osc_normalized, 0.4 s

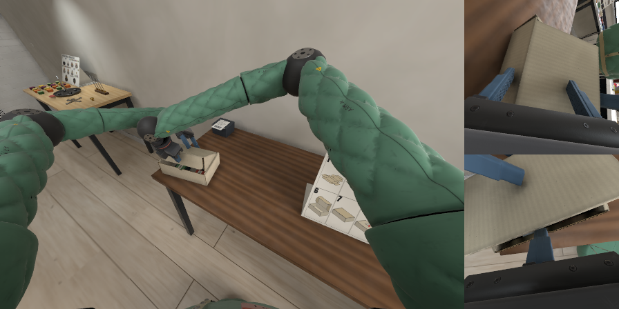R 661 251 135, 27 -14 -95, -46 -89 0, 0. L 788 211 106, -67 -52 -53, -71 24 66, 90. Base. Head 0 41. Camera 150 5 624, 74 0 -67, 0 -100 0

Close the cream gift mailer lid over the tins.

[-0.017, 0.006, -0.057, 0.000, 0.000, 0.000, 1.00, -0.013, 0.010, -0.009, -0.029, -0.082, -0.008, -0.63, 0.000, 0.000, 0.000, 0.000, 0.000]
